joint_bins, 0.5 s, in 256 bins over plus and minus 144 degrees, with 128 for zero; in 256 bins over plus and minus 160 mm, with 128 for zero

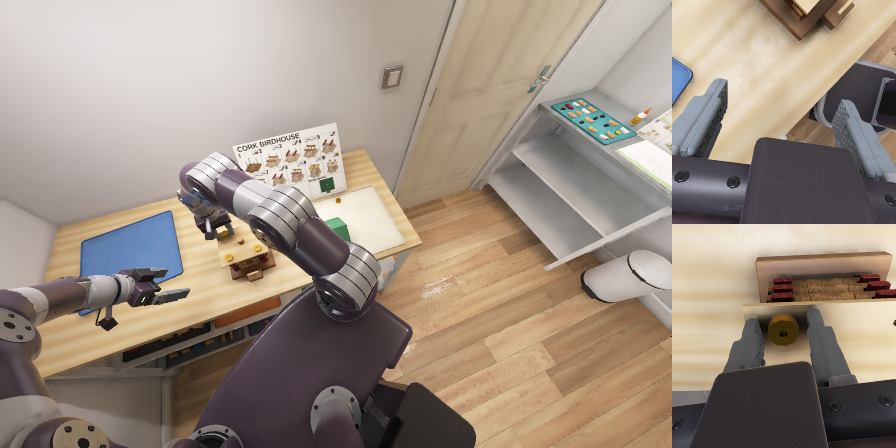R joints -5 57 23 59 0 42 28, 562 -146 131, 0 0 -100, -39 -92 0, 40. L joints -3 29 45 71 45 43 -121, 491 62 209, 2 -48 -88, -100 -4 0, 94. Torso joints 881. Base. Head -52 59. Camera -14 -54 891, 32 -41 -85, -79 -61 0

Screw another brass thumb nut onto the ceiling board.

128 128 128 128 128 128 71 108 128 128 128 128 128 128 128 254 128 128 128 128 128 128
